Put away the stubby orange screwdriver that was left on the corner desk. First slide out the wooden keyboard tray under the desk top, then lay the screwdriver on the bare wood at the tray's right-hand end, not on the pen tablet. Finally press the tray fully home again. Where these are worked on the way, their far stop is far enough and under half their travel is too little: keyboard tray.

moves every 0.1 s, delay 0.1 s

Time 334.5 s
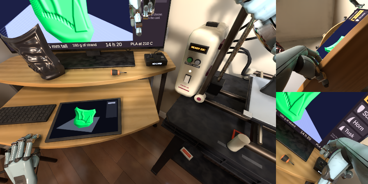C543 R496523362500600499490501599108t516526627i526653628m507654628r490563570l479560562e566509309 L389622307478525594505597476025t516431627i525390627m506389627r489390622l472394606e448618212 E495542

R475518521501498501500t500502499i500496499m500496499
R474519522t500503501i500497499m500496500
R474521523501498500500t500504501i500495500m500495500
R474523523t500507500i500495500m500495500
R475526523501498501500i500495500m500495500
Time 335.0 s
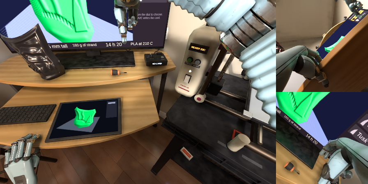C543 R482533375501600499486501599099t516531628i526647627m506647627r491563572l479560563e554514313 L389622307479525594505597476025t516431627i525390627m506389627r489390622l472394606e448618212 E495542

R477528521501498501500t500509500i500495500m500495500
R480529519501498501500i500495500m500495500
R482529517501498501500t500507499i500495500m500495500
R483528516501498501500t500505499i500495500m500495500
R486528514501498501500t500504499i500495500m500495500
